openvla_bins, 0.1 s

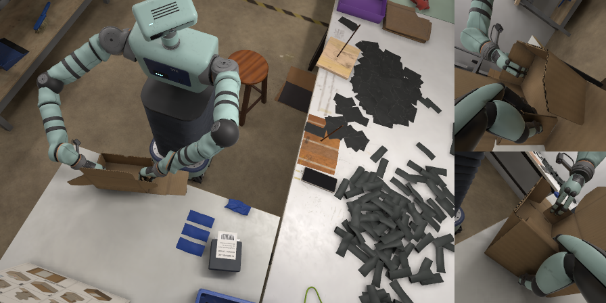R -550 97 1251, -10 44 89, 96 28 -2, 4, tips 12 32 103, 18 48 104, 3 51 104. L -341 128 1229, -21 64 74, 98 17 14, 0, tips 12 -33 104, 18 -42 105, 2 -43 104. Base. Camera 1992, 10 -41 -91

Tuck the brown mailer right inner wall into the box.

128 128 128 128 128 128 0 128 128 128 128 128 128 128 128 128 128 127 128 128 128 128 0 128 128 128 128 128 128 128 128 128 128 128 128
